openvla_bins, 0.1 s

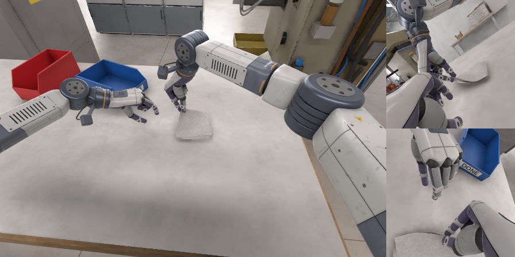R -42 -70 655, 23 80 56, -73 -24 64, 0, tips 15 37 125, 16 52 126, 6 45 63, -10 43 56, -22 41 51. L -148 -42 647, 45 49 75, -84 51 17, 22, tips 15 -21 124, 15 -72 125, 7 -43 74, -10 -40 65, -22 -39 59. Base. Camera 489, 0 -68 -73

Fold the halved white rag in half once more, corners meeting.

124 129 134 127 130 126 1 128 128 128 128 128 128 128 128 128 128 128 128 128 128 128 128 128 128 128 128 128 58 128 128 128 128 128 128 128 128 128 128 128 128 128 128 128 128 128 128
